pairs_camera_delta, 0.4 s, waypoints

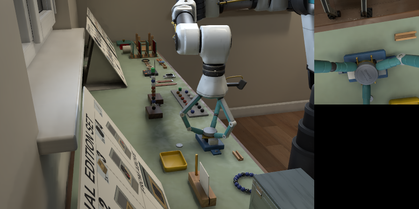R 154 104 887, 2 92 40, -45 36 -82, 38, tips 0 -25 167, 22 12 168, -22 13 168. Camera 1213, -2 -92 -40

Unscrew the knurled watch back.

position x=+0 y=+0 z=+0 rotation rx=+0.7 ry=+49.1 rz=+21.2 grip=+6 thumb thumb_x=+0 thumb_y=-2 thumb_z=-1 index index_x=+2 index_y=+2 index_z=-1 middle middle_x=-2 middle_y=+1 middle_z=-1
